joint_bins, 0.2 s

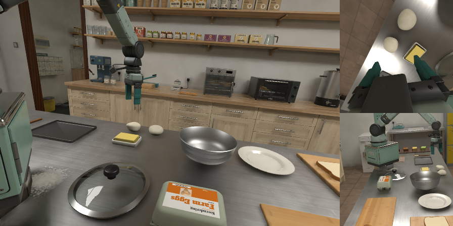R joints -27 46 2 91 -3 44 31, 472 227 173, 0 0 -100, 0 -100 0, 94. Camera 177 -503 353, 56 78 -29, 83 -56 8

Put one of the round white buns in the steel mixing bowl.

124 150 127 111 128 123 131 255
